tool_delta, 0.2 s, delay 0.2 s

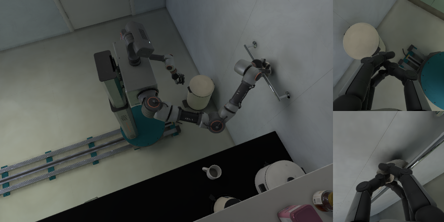R 595 1139 780, 77 52 38, -9 67 -73, 0, tips 0 -5 143, 23 -12 141, 0 12 149, -23 -8 141. L 140 1755 1033, 45 87 -21, -61 13 -79, 0, tips 0 -4 140, 23 5 143, 0 -12 149, -23 5 143. Base. Camera 2329, 1 92 40, 100 -1 0

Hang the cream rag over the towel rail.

R467536483507500476501t500519488i500499499m500477490r500499499 L500500500t500497499i500499501m500515494r500499501 B500500500
